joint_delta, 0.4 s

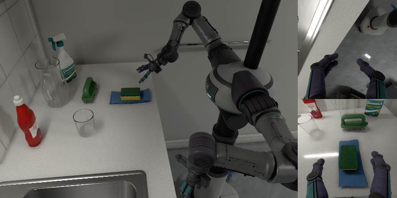R joints 149 46 20 136 -143 -46 -162, 377 -209 131, 79 0 -62, 0 -100 0, 83, tips 0 -49 96, 8 48 97, -8 48 97. L joints 156 81 34 102 100 99 -133, 275 380 132, -1 0 -100, -86 -51 1, 34, tips 0 23 96, 8 -22 97, -8 -22 97. Torso joints 359. Camera 431 700 715, -8 -78 -62, -99 10 1

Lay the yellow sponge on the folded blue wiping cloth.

Rt500499500i500501500m500500500 L500500500500500500500535t500519499i500480499m500481499
